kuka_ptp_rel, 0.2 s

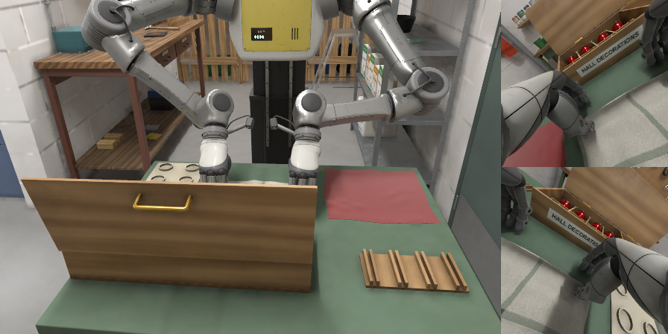R joints 77 45 -118 112 11 -61 128, 613 -105 19, 10 6 -99, 99 0 10, 37, tips 14 22 134, 25 75 135, 7 76 136, -11 76 132. L joints 42 36 -71 109 8 -76 86, 614 74 19, 10 -6 -99, -99 0 -10, 38, tips 14 -22 134, 25 -76 135, 6 -76 135, -11 -76 132. Torso joints 787. Base. Camera 1416 73 539, -88 -12 -47, -11 99 -3

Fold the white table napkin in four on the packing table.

R: GRIP(45.4)
R: SET_thumb({thumb_x -0.7, thumb_y -4.4, thumb_z -0.2})
R: SET_index({index_x 0.0, index_y 4.5, index_z 0.0})
R: SET_middle({middle_x 0.0, middle_y 4.2, middle_z 0.0})
R: SET_ring({ring_x 0.0, ring_y 4.7, ring_z 0.0})
L: PTP_REL {A1 -0.01, A2 0.01, A3 0.00, A4 0.05, A5 0.00, A6 -0.05, A7 0.00}
L: GRIP(47.4)
L: SET_thumb({thumb_x -0.4, thumb_y 3.0, thumb_z -0.1})
L: SET_index({index_x 0.0, index_y -1.9, index_z 0.0})
L: SET_middle({middle_x 0.0, middle_y -1.9, middle_z 0.0})
L: SET_ring({ring_x 0.0, ring_y -2.4, ring_z 0.0})
